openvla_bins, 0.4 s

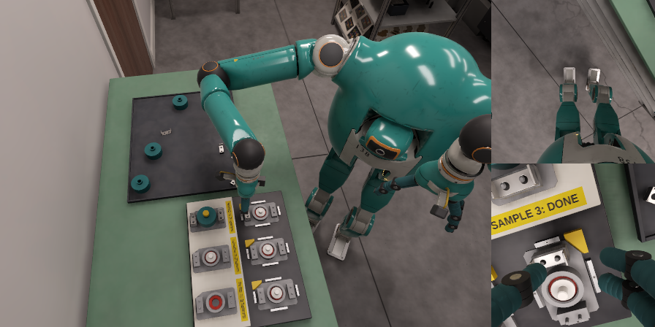R 2 103 920, -2 53 85, 10 -84 53, 41, tips 0 -30 146, 12 29 147, -12 28 147. L 353 89 665, 0 53 85, -87 -42 26, 126, tips 0 75 145, 12 -74 147, -12 -74 147. Base. Camera 916, 1 -53 -85

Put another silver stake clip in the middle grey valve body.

104 66 155 129 146 155 84 128 128 128 128 128 128 128 128 128 128 128 128 128 128 128 255 128 128 128 128 128 128 128 128 128 128 128 128
